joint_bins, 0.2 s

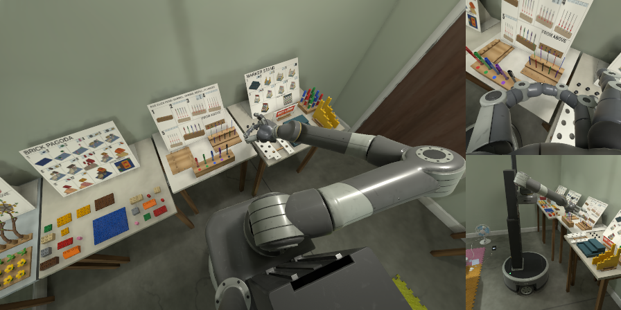R joints 100 76 65 127 -50 12 33, 549 -148 990, 68 45 -58, 57 -82 3, 0, tips 0 -12 157, 30 105 170, 0 5 159, -30 106 170. Torso joints 874. Base. Head -20 58. Camera 4 133 1729, 50 -18 -85, -34 -94 0

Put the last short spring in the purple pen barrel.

129 132 116 143 135 87 140 0 128 128 128 128 128 128 128 128 128 128 128 128 128 128 128 128 128 128
